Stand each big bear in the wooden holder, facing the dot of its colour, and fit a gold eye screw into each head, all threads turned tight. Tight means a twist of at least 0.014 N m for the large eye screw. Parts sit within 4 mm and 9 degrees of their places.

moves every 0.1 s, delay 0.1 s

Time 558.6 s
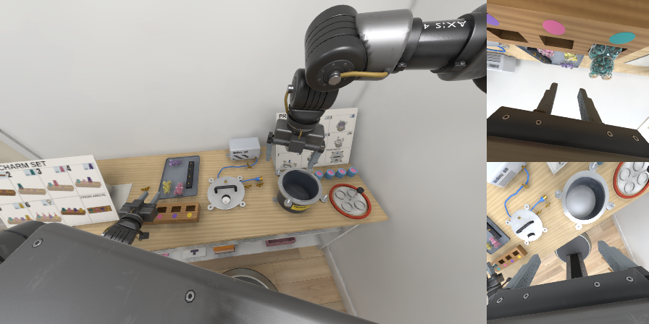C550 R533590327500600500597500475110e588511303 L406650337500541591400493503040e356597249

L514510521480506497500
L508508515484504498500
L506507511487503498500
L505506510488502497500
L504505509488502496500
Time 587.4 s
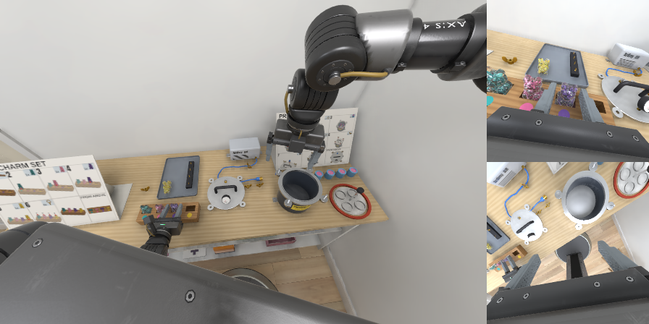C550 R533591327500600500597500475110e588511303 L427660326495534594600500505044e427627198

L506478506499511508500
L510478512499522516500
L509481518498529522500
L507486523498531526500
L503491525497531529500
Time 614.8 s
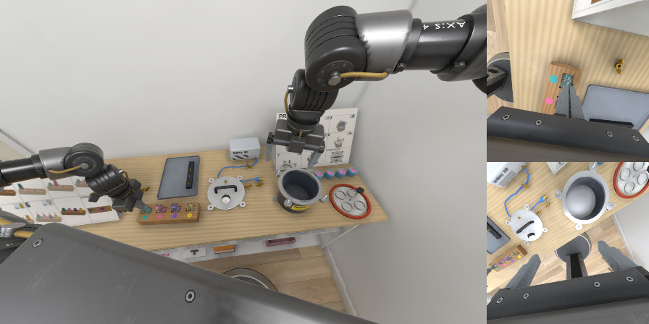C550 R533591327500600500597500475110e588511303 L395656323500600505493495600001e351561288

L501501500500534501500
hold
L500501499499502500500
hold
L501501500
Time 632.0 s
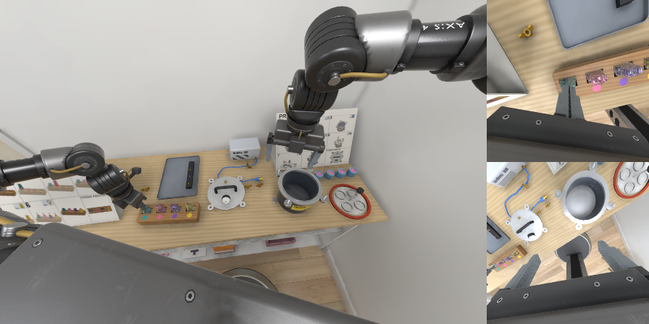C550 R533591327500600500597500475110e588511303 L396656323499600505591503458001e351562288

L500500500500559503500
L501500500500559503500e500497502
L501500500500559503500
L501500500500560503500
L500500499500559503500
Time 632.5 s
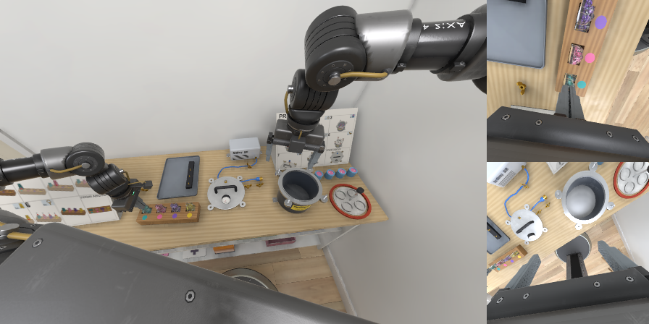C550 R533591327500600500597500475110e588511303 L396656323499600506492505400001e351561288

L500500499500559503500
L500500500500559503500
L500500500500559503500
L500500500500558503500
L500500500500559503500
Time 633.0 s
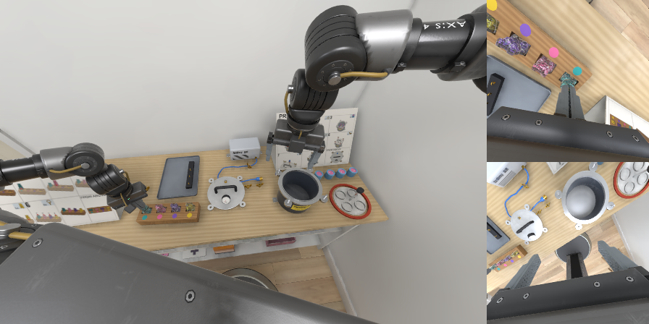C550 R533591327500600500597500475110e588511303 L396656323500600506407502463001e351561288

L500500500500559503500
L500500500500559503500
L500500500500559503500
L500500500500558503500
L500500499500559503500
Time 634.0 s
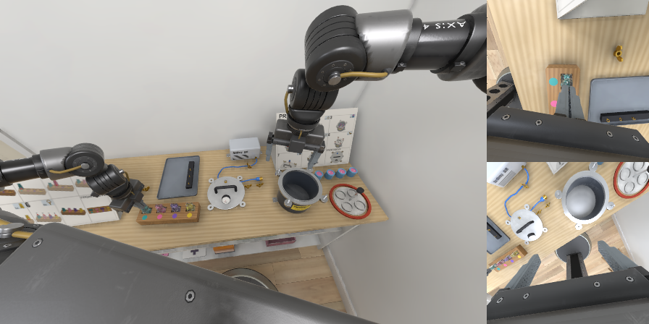C550 R533591327500600500597500475110e588511303 L396656323500600505526495596001e351561288

L500500500500512501500
L501500500500502500500
hold
hold
L500500500500500500516
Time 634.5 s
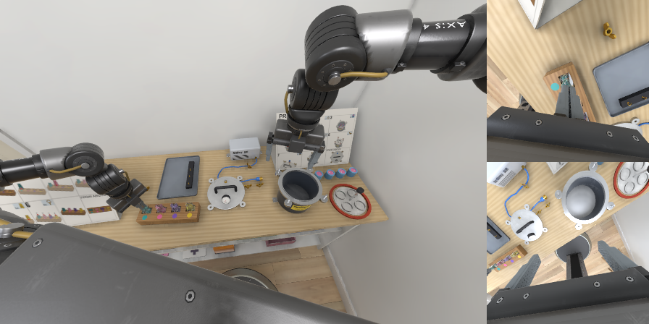C550 R533591327500600500597500475110e588511303 L396656323500600504554496584001e351561288

hold
hold
hold
L500499500500496500500
L500499500500475499500
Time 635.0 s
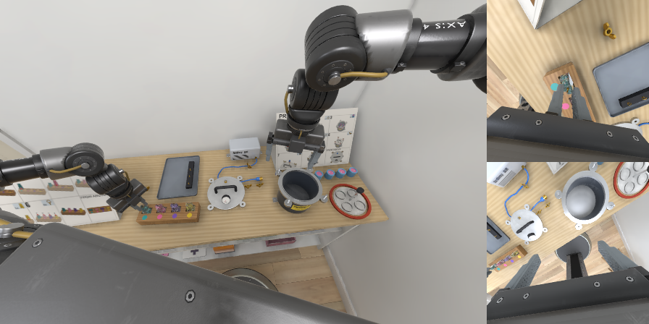C550 R533591327500600500597500475110e588511303 L396656323500600504554496584017e351561288

L500500500500453498500
L500500500500443497500
L500500500501441497500
L500499500501441497500
L500499500500441497500e500497502
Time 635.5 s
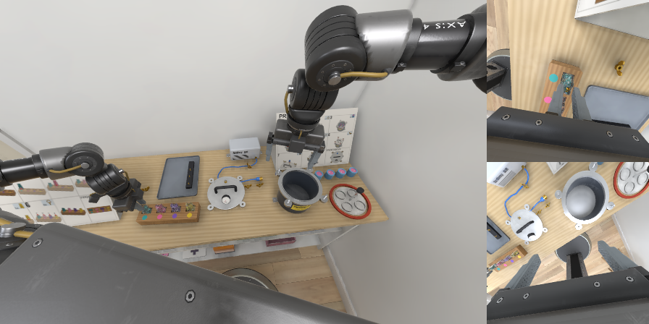C550 R533591327500600500597500475110e588511303 L396656323500600505477495597017e351561288

L500499500500441497500
L500500500500441497500
L500501499500441497500
L500500499500441497500
L500500499500441497500
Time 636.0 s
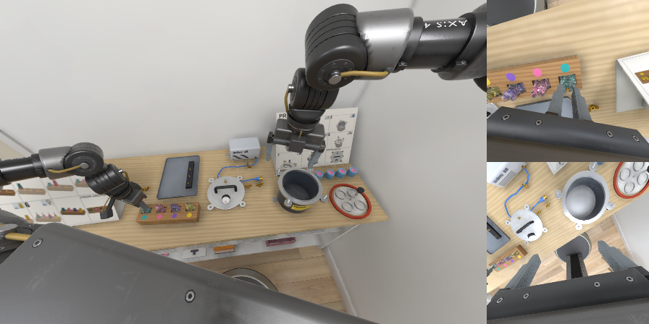C550 R533590327500600500597500475110e588510303 L396656323500600506403499523017e351561288

L500500500500441497500
L500500501500441497500
L500500500500441497500
L500500499500441497500
L501499500500442497500
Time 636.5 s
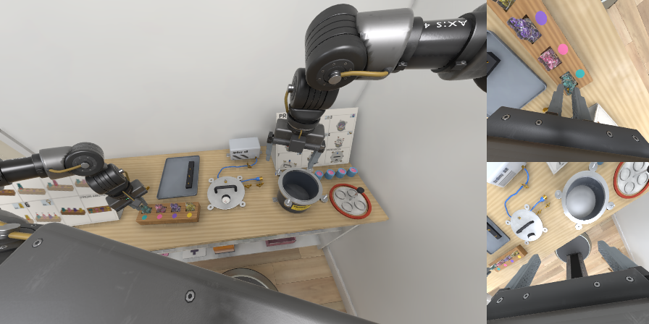C550 R533590327500600500597500475110e588510303 L396656323500600506436504423017e351561288

L501499500500441497500
L501500500500441497500
L500500500500441497500
L499500500500441497500
L499500499500441497500
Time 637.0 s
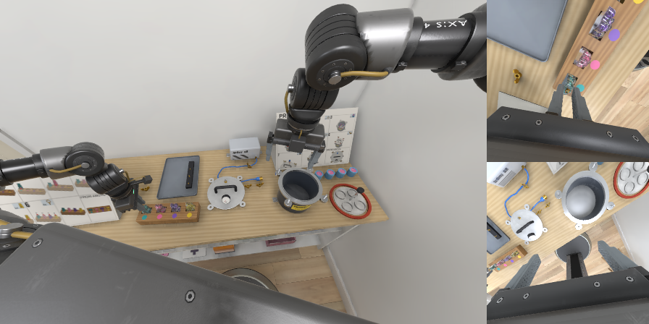C550 R533590327500600500597500475110e588510303 L396656323499600505540505408017e351561288

L500500499500441497500
L501499500500442497500
L501500500500442497500
L500500500500441497500
L500500500500445497500e500496501
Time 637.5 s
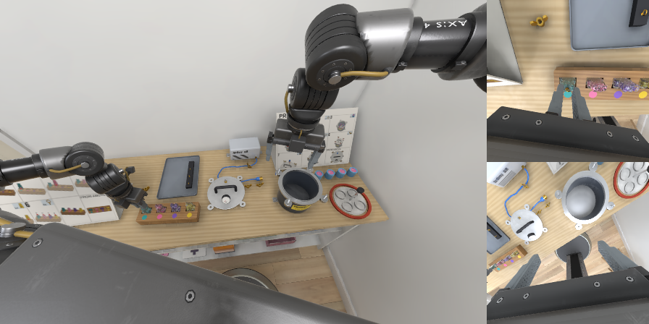C550 R533590327500600500597500475110e588510303 L396656323499600505600501494017e351562288

L500499500500466498500
L500499500500488499500
L500500499500498500500
hold
hold
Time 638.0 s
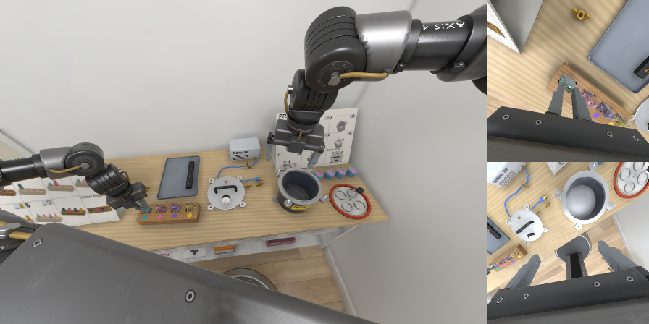C550 R533591327500600500597500475110e588511303 L396656323500600505589498546017e351561288

L501500500500500500483
hold
hold
hold
hold
hold
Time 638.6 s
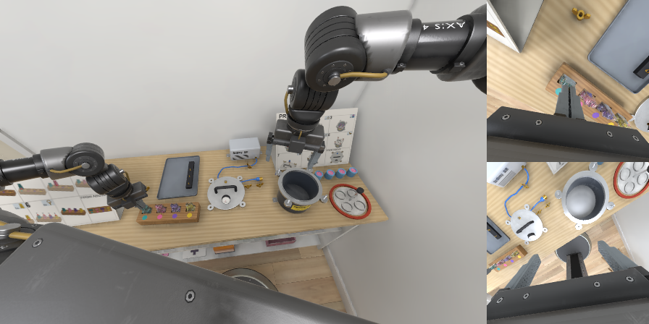C550 R533591327500600500597500475110e588511303 L396656323500600505589498546001e351561288

L500500500500505500500
L500500500500525501500
L499500500500546503500
L500500500500556503500
L500500500500559503500
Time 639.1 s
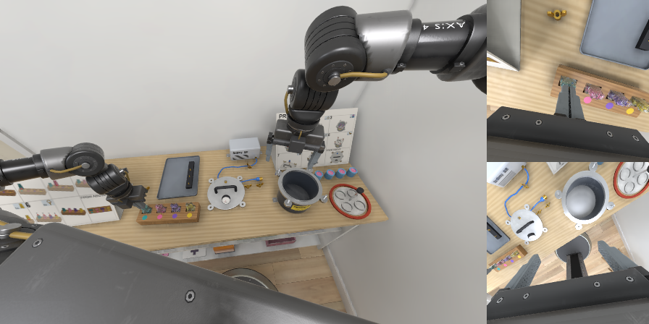C550 R533591327500600500597500475110e588511303 L396656323499600505600501501001e351561288

L500500500500559503500
L500500500500559503500
L500500500500559503500
L500500500500559504500
L500500500500559504500
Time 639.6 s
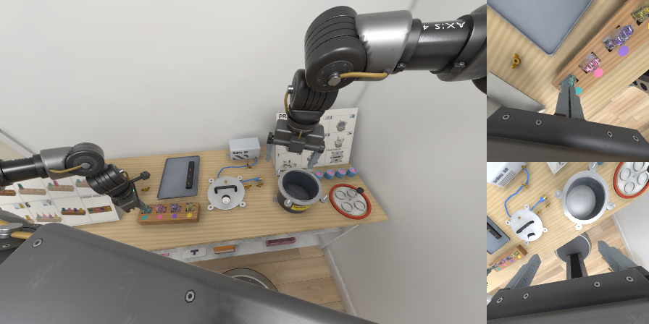C550 R533591327500600500597500475110e588511303 L396656323499600505546505411001e351561288

L500500500500559503500
L500500500500559503500
L500500500500558503500
L501500500500559503500
L501500499500559503500
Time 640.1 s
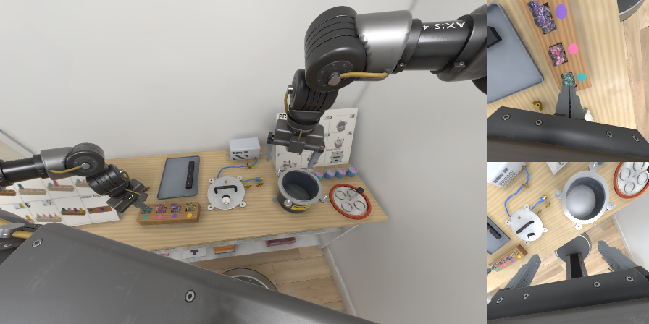C550 R533591327500600500597500475110e588511303 L396656323499600506441504419001e351562288

L500500499500559503500
L500501500500559503500
L500501500500559503500
L500501499500559503500
L499501499500559504500
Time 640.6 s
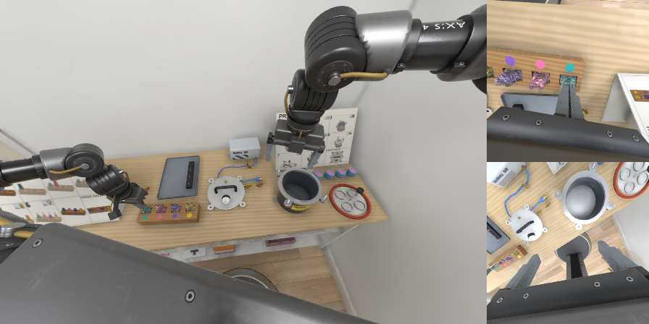C550 R533591327500600500597500475110e588511303 L396656323500600506401499517001e351561288

L499501499500559504500
L500501499499559503500
L500501499499559503500
L500501500500559503500
L499501500500558503500
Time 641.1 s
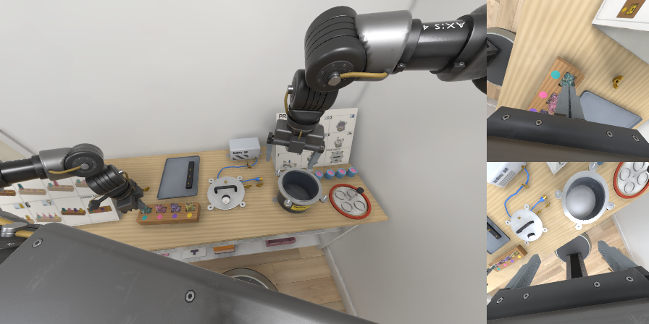C550 R533591327500600500597500475110e588511303 L396656323501600505471495596001e350561287

L499501500500559504500e501498503
L500501500500556503500
L500501500499534502500
L500501500499512501500
L500501500
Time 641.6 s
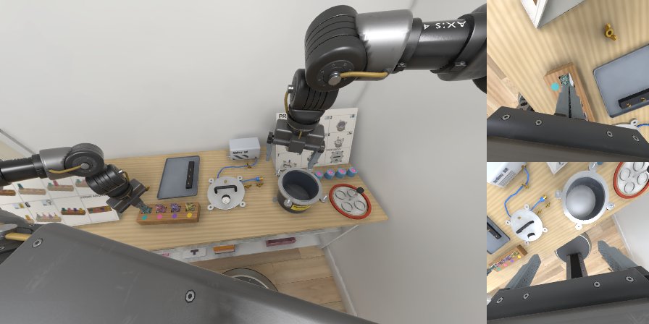C550 R533591327500600500597500475110e588511303 L396656323500600504554496584001e351561288

hold
L500501500500500500516
L500501500
L500501500500499500500
L500500500
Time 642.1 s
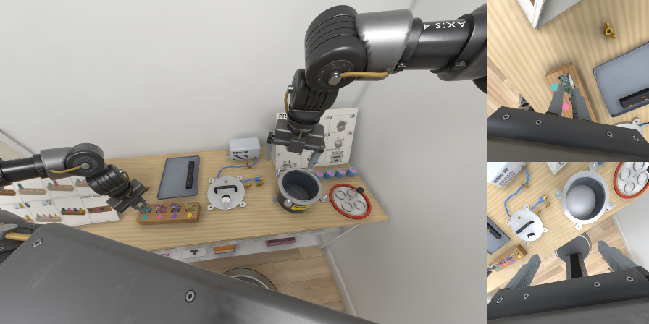C550 R533591327500600500597500475110e588511303 L396656323500600504555496584017e351561288

L500500500500495500500
L500500500500475499500
L500500500500454498500
L500499500501444497500
L500499500501441497500
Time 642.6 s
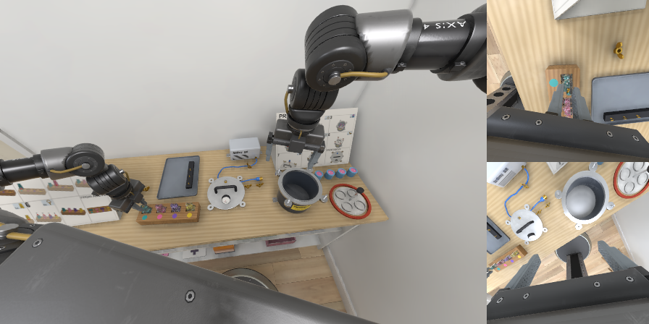C550 R533591327500600500597500475110e588511303 L396656323500600505511495599017e351561288

L500499500500440497500
L500500500500441497500
L500499500500442497500
L500499500500442497500
L500499500500441497500
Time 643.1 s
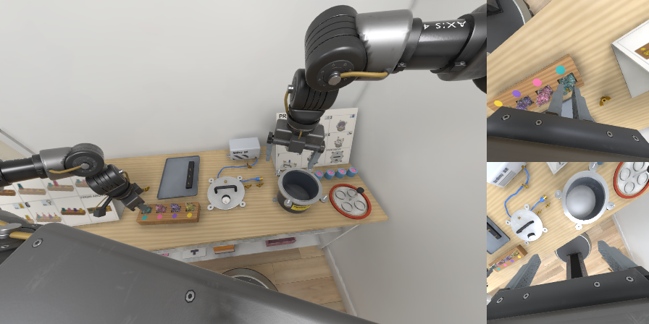C550 R533591327500600500597500475110e588511303 L396656323500600505416497554017e351561288

L500500500501441497500
L500500500500441497500
L500500499500441497500
L501500500500441497500
L501500500500441497500
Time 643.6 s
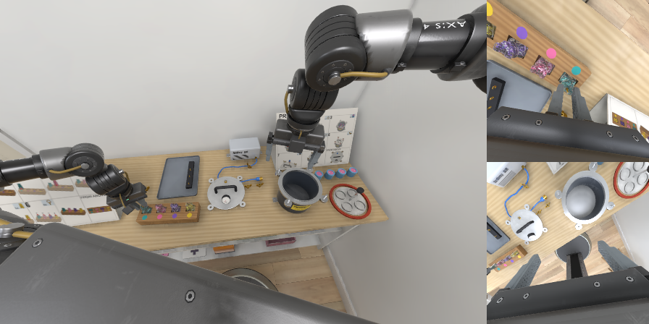C550 R533591327500600500597500475110e588511303 L396656322500600506414503449017e351561288

L500499500500441497500
L500499500500441497500
L500500499500441497500
L500500500500441497500
L501500500500441497500e501498502
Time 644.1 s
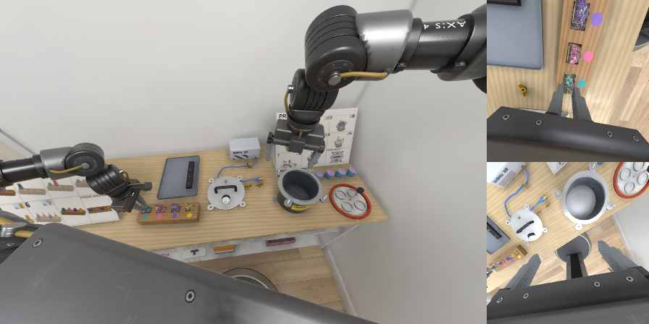C550 R533591327500600500597500475110e588511303 L396656322499600505508506400017e351562288

L501500500500442497500
L500500500500441497500
L500500500500441497500
L500499500500441497500
L500500499500441497500
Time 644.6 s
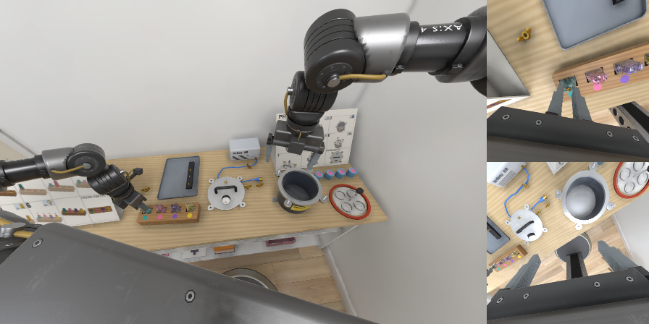C550 R533591327500600500597500475110e588511303 L396657323499600505593503463017e351562288

L500500499500441497500
L501499500500445497500
L501499500500467498500
L500500500500488499500
hold
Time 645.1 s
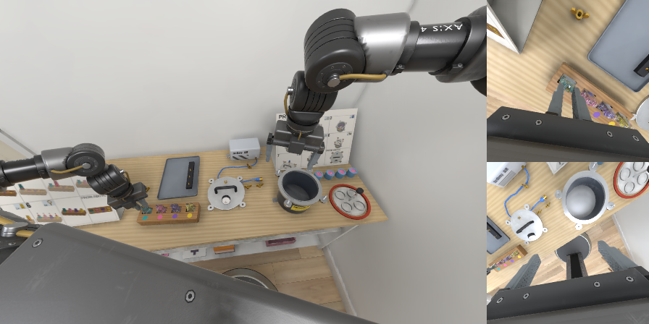C550 R533591327500600500597500475110e588511303 L396657323500600504589498545017e351562288

hold
L500500500500500500483
hold
hold
hold
hold
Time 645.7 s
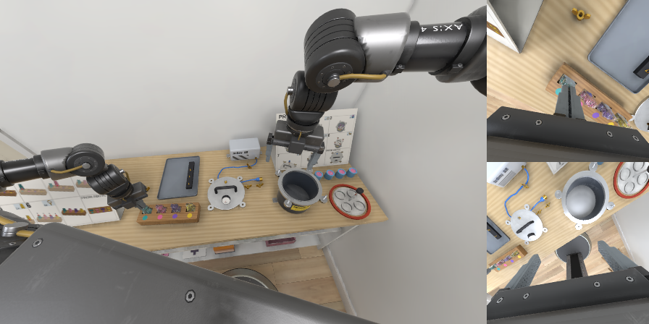C550 R533591327500600500597500475110e588511303 L396657323500600504589498546001e351562288

hold
L500500499500504501500
L500500499500524502500
L500500500500546502500
L500500500500556503500
